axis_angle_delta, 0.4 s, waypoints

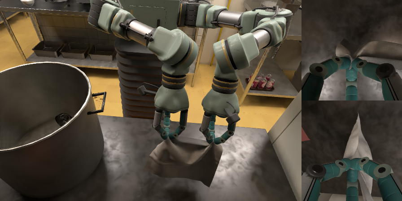R 638 116 251, 34 0 -94, -57 80 -20, 0, tips 0 -9 146, 6 2 146, -6 5 146. L 638 244 250, 33 1 -94, 50 -85 17, 0, tips 0 8 147, 8 -5 146, -5 -3 146. Camera 960 82 693, -72 -4 -70, -9 100 3

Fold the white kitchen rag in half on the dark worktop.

right position: -2.0 0.1 -5.1; rotation: 0.03 -1.00 0.01 3.4; gripper: 4.1; thumb: 0.0 3.0 -2.1; index: -3.4 -1.8 -3.2; middle: 3.4 -2.1 -3.4
left position: -2.0 0.1 -5.0; rotation: -0.09 -1.00 -0.01 3.8; gripper: 4.2; thumb: 0.0 -3.0 -2.2; index: -3.6 2.1 -3.4; middle: 3.4 2.0 -3.4
